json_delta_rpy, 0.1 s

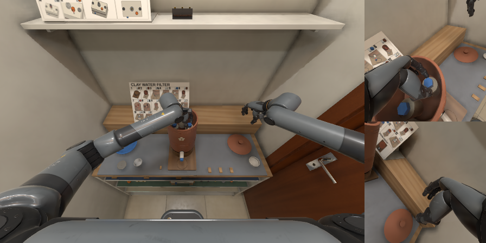R 586 -375 366, 5 -10 -99, 96 27 2, 52, tips 17 12 124, 27 81 125, 6 81 124, -13 41 66. L 569 -36 329, -25 -21 -95, -92 36 16, 16, tips 15 -23 124, 25 -67 124, 6 -44 65, -13 -42 58. Base. Head 0 50. Camera 127 0 876, 64 0 -77, 0 -100 0

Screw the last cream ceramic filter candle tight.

{"right": {"grip": 0.55}, "left": {"position": {"x": -0.5, "y": 0.1, "z": -0.1}, "rotation": {"roll": 0.0, "pitch": 0.0, "yaw": 3.7}, "middle": {"middle_x": 0.0, "middle_y": 0.0, "middle_z": 1.8}, "ring": {"ring_x": 0.1, "ring_y": 0.5, "ring_z": 2.2}}}
